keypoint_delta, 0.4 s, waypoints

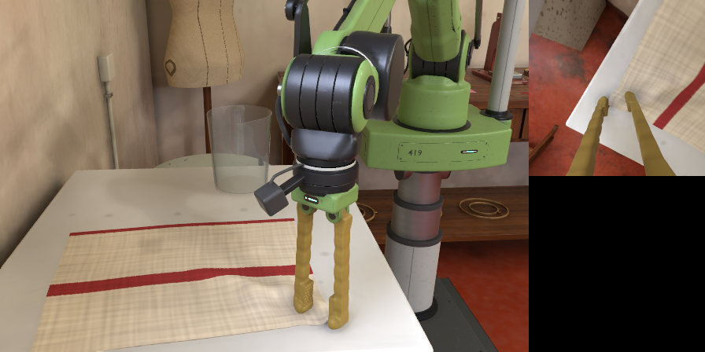R 65 375 531, 0 100 1, -76 0 66, 32. Camera 1244, 0 37 93, 100 0 0

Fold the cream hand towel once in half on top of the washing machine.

R491501508492501505507501492
